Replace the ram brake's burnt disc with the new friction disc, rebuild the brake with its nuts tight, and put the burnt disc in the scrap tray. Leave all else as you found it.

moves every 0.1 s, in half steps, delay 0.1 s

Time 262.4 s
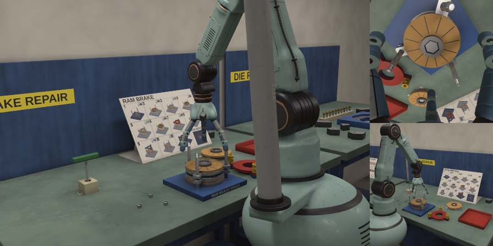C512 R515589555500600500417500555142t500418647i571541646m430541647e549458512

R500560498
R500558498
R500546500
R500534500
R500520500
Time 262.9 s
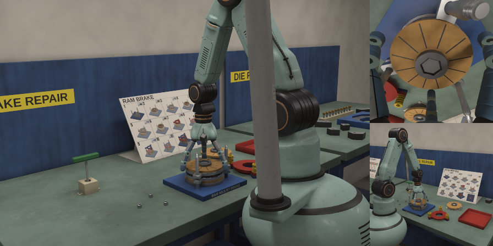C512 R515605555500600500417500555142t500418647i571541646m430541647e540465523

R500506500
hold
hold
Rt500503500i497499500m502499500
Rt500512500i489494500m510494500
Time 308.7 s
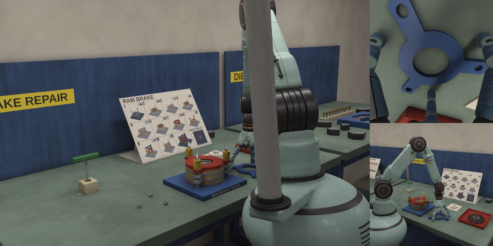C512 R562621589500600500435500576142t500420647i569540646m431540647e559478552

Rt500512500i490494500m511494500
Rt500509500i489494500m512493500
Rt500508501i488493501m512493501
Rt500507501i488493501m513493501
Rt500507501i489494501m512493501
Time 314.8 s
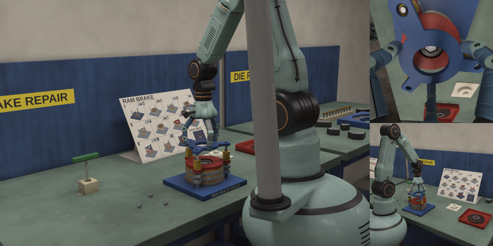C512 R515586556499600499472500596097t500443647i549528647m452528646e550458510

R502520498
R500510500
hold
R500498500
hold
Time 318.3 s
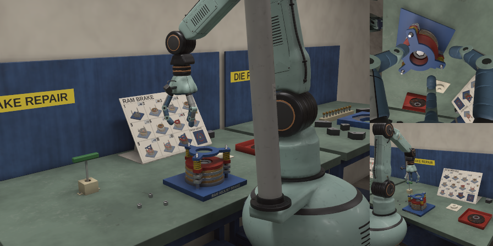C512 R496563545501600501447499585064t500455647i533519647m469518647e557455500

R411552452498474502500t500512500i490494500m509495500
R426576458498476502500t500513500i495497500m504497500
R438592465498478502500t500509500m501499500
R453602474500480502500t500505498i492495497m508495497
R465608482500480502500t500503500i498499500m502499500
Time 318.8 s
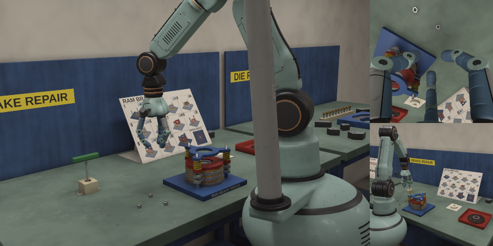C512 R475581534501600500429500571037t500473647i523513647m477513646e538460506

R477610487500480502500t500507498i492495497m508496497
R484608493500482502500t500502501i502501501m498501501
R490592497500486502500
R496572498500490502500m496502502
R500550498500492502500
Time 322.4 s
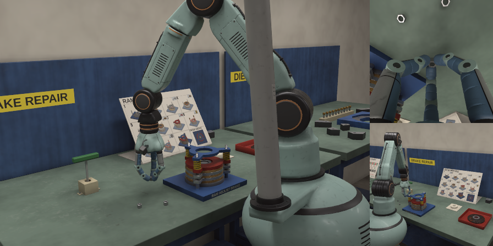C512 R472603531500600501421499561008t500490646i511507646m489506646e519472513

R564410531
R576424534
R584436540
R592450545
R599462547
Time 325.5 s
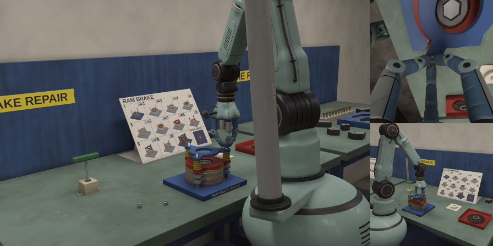C512 R535587559501600500502500600008t500490646i511507646m489506646e556456508

R496504500500610500500
R496504500500610500500
R498504502500608500500
R498506502500606500500
R498506502500600500500
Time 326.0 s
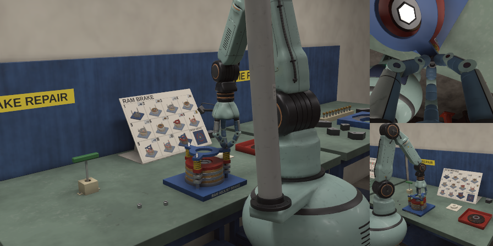C512 R535587559501600500586500550008t500490646i511507646m489506646e556456509

R498504502500564500500
R498504502500522500500
Ri488492493m513491492
hold
Rt500507496i491494495m510493494
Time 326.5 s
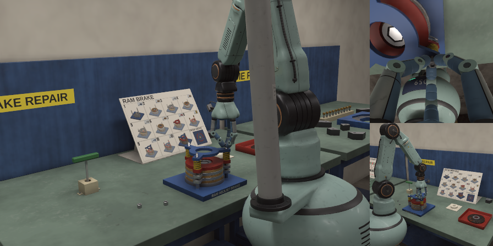C512 R535587559500600499600500505008t500490646i511507646m489506646e556456509

Rt500502499i497498499m504498499
Rt500499500i501501500m499501500
Rt500497500i503501500m498502500
Rt500495500i504502500m496502499
Rt500487500i511506500m491505499
Rt500489501i507504501m491505500
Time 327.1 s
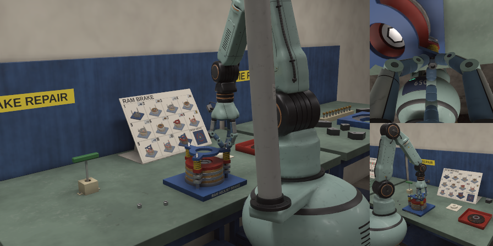C512 R535588559500600499600500505014t500487646i514508646m486508647e556456510

Rm495503500
R500496498
R500480498500498500500
R496462496500488500500
R475458477500452500500
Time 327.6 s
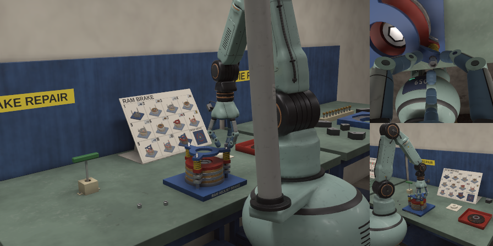C512 R535586559500600499600500505032t500476647i521512647m479512646e556456508

R450464454500416500500
R427474436500402500500
R412482422498398502500
R408496417498400502500
R406508417498402502500
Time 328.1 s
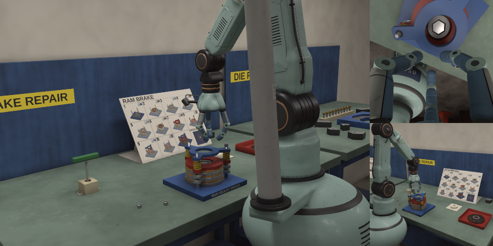C512 R519577546501600500571499570032t500476647i521512647m479512646e560454498

R406522417498404502500
R410536418496406502500
R416556424496404502500
R423574434498404502500
R437592445498408502500
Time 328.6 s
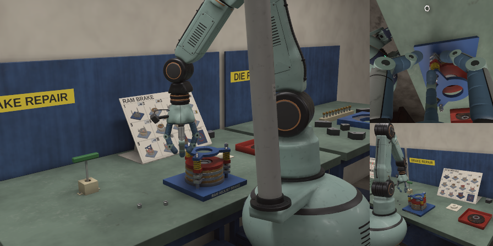C512 R494585524501600501489500599032t500476647i521512647m479512646e547457502

R454600458498414502500
R473592475498430502500
R487576489498448502500
R496556494498462502500
R498534496498476502500
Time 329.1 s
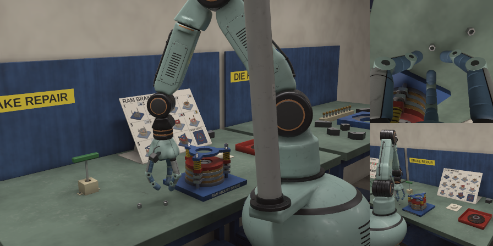C512 R483609515501600500426500567032t500476647i521512647m479512646e522468506

R500516498
R500506500500498500500
hold
hold
R500514500
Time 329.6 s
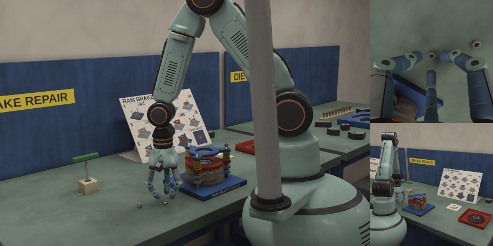C512 R483614514500600500419500559032t500476647i521512647m479512646e518471507

R498528500500502500500
R498532500
R500526500
R500514500
R500504500
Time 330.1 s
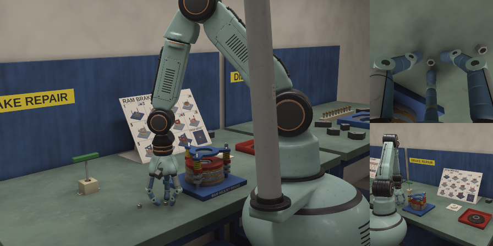C512 R483620514501600500419501559032t500476647i521512647m479512646e513475509

hold
hold
Rt500506500i496497500m503498501
hold
Rt500506500i495497500m504498500
Rt500506500i495497500m505497500
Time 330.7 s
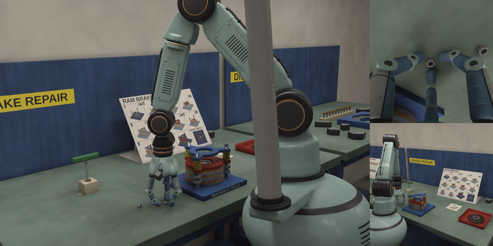C512 R483620514500600500420500559027t500480647i518510647m480511647e512475509

Rt500506500i495498500m505497500
Rt500506500i495497500m505497500
Rt500505500i495497500m505497500
Ri495497500m506497500
Rt500501499i499499499m506497499
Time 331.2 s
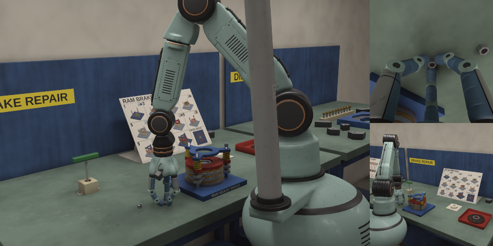C512 R483620515500600500420500559012t500489647i512507647m486508647e512475509

Rt500505498i494497497m506496497
Rt500509495i490494493m511494493
Rt500512494i486492491m514492491
R500500500i486492491
R500486500
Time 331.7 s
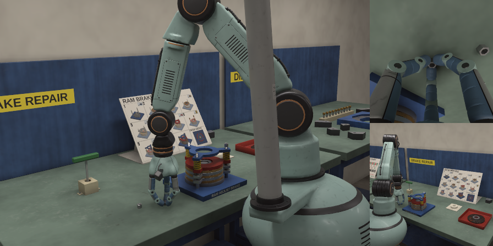C512 R483620514500600500420500559008t500490646i510506646m488507647e512475509

R500468500
R504444504
R510424509
R523408519
R536402530500500500500
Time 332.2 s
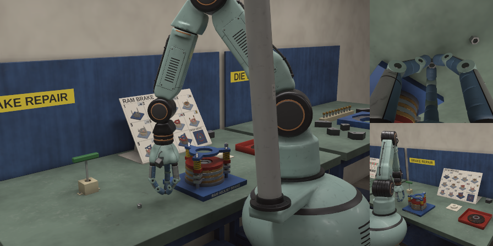C512 R484608515500600500420500559008t500490646i510506646m488507646e522468507

R548408542
R557416551
R563428555
R563442557
R557464551
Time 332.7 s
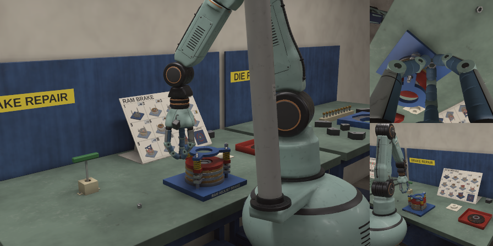C512 R497584527499600500419499559008t500490646i510506646m488507646e550456502

R546484544
R532502530
R517512517
R506510508
hold
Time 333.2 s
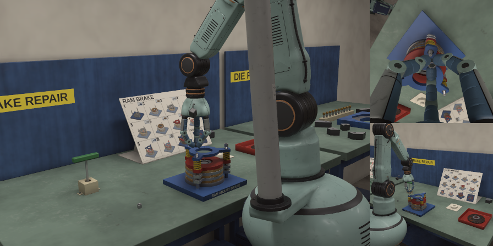C512 R508580537500600500420500559008t500490646i510506646m488507646e557455500

hold
hold
R500512496
R502522494
R502524496
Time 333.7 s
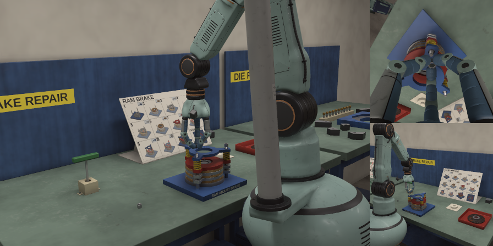C512 R509582536500600500420500559008t500490646i510506646m488507646e556455500

R500520498
R500518500
R500514500500508500500
R498510500500546500500
R498506500500586500500
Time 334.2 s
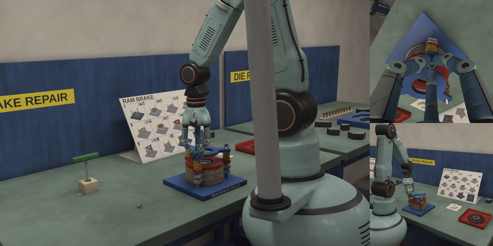C512 R509587536500600500421500561008t500490646i510505646m488507646e552456503

R496506500500604500500i487493493m513491492
R496506500500606500500
R498506500500608500500
R498506500500610500500
R498506502500610500500
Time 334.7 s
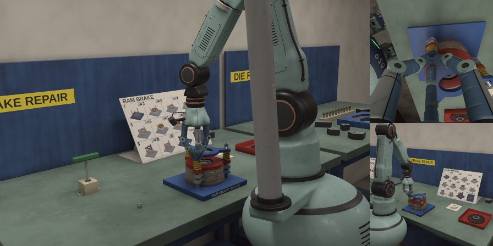C512 R508587536500600500500500600008t500490646i510505646m488507646e551456503

R498506502500608500500
R498506502502608500500
R498506502502608500500
R498506502500608500500
R500506502500600500500
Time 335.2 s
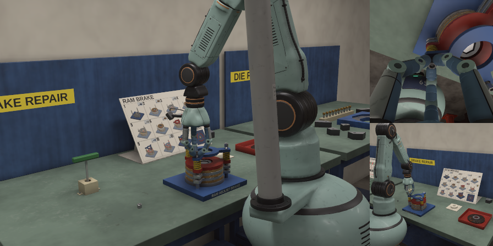C512 R508587537500600501586500551008t500491646i510506646m488507646e551456504

R500506502500562500500
R500506500500522500500
hold
hold
Rt500508496i490495495m510494495
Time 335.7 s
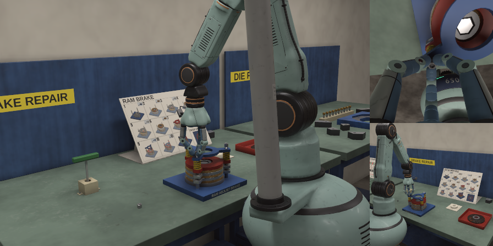C512 R508587537500600501600500506008t500491646i510506646m488507646e551456504

Rt500503499i497498499m503498499
Rt500499500i501500500m499500500
Rt500497500i503501500m497501500
Rt500495500i504502500m496502500
Rt500486500i510506500m490506500
Rt500488500i508505500m492505500
Rt500493500m497502500
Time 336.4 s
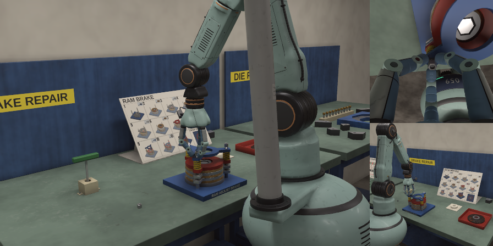C512 R508588537500600501600500506020t500483647i515508646m483510646e551456504

hold
hold
R500496500
R500482500500498500500
R496466498500490500500
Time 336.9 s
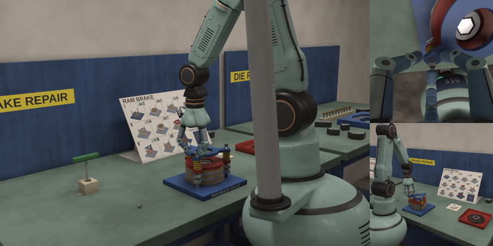C512 R508587537500600501600500506032t500476647i521512646m479512646e551456504

R486460491500462500500
R471466481500430498500
R452488470498414498500
R436512463498406500500
R424532458498402500500
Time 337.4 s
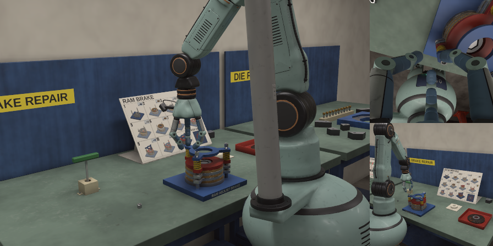C512 R500580532500600501582499558032t500476647i521512646m479512646e554455500

R424544456498404500500
R424552454498404500500
R424558454498404502500
R426564456498402502500
R430566459498402502500
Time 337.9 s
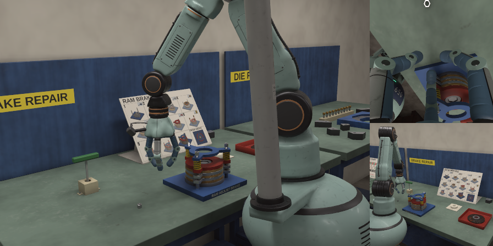C512 R479594520501600500503499600032t500476647i521512646m479512646e533462505

R436568461498404502500
R444566467498410502500
R459556476498424502500
R473544485500438502500
R488532493500454502500
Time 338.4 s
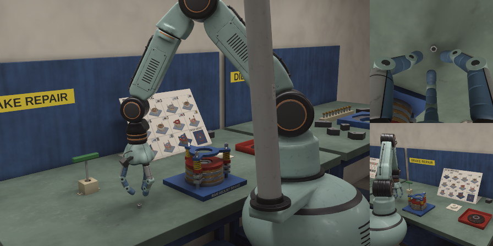C512 R464610511501600500429500571032t500476647i521512646m479512646e513474504

R494522496500470500500
R498510498500484500500
hold
hold
hold
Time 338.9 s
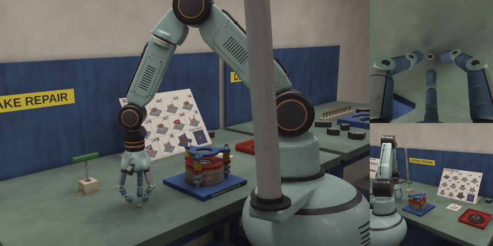C512 R463614511500600500416500555032t500476647i521512646m479512646e508477504

R502516502500506500500
R502530504500508500500
R502532502
R500524500500502500500
R500514500
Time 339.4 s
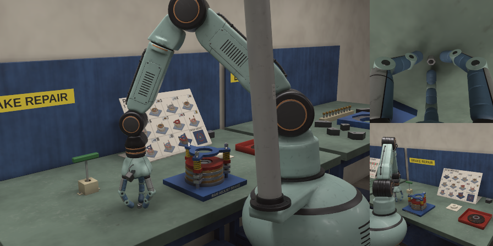C512 R463620511501600500419500558032t500476647i521512646m479512646e505480505

hold
hold
Rt500505500i496498500m504498500
hold
Rt500505500m504498500
Rt500506499i496498500m504498500
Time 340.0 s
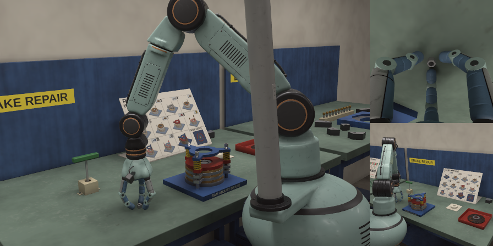C512 R463620511501600500419500558027t500478647i519511646m482511646e505481505

Rt500506499i496498500m504498500
Rt500506499m504497500
Rt500505500i496498500m504498500
Rt500504500m504498500
Rt500504500i496498500m504498500
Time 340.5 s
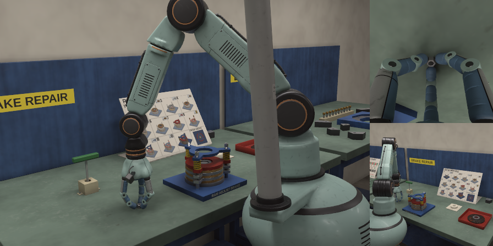C512 R463620511500600500419500558015t500485646i514508646m486507646e505481506

Rt500504500i496498500m505498500
Rt500499500i499500500m503499500
Rt500503498i495497497m506497497
Rt500508496i490494494m511494494
Rt500511494i487493492m514492491
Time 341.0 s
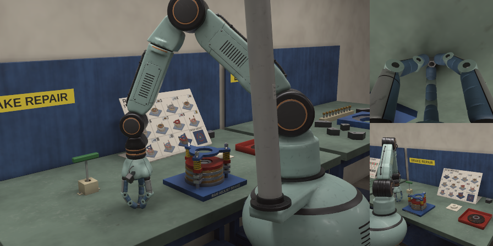C512 R463620511500600501419500558011t500487646i512506647m488507647e505481505

R500496498t500510495
R500482500
R504456508m512493493
R513430517
R526418535
